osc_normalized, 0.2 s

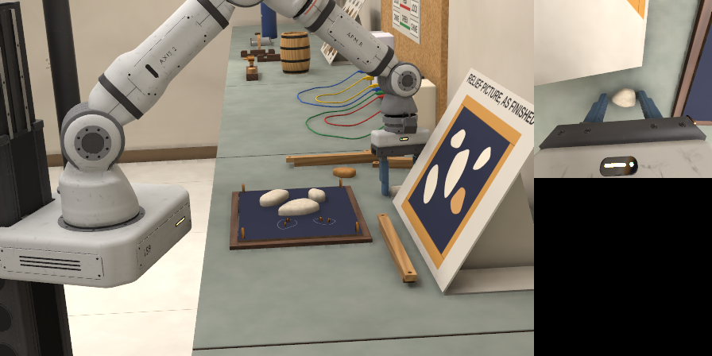R 594 283 14, 3 -6 -100, -90 -44 0, 56. Camera 816 -1291 533, -29 91 -30, 95 29 -5

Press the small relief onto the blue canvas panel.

[0.000, 0.000, 0.000, 0.000, 0.000, 0.000, 0.04]
